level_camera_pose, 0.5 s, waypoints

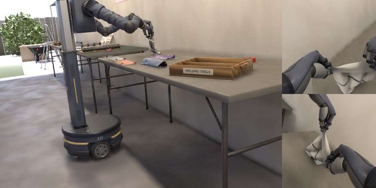R 61 125 2479, 17 97 20, 71 -26 65, 0, tips 16 45 122, 21 54 125, 4 55 125, -13 50 122, -27 51 109. L 85 71 2626, 34 93 -13, -94 33 -8, 0, tips 15 -40 126, 21 -54 126, 3 -49 126, -13 -47 122, -27 -49 109. Base. Camera 1086, -2 25 97, 100 8 0
R515531870517597520571474565000t500500500i500500500m500500500r500500500l500500500 L521518907534593487406533492000t500500500i500500500m500500500r500500500l500500500 B500500500

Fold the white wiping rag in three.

R522514872528592529574460554000t501508496i499493498m500495498 L517507914545589498412544482000t502478491i499513495m501507497r500499500l500499500
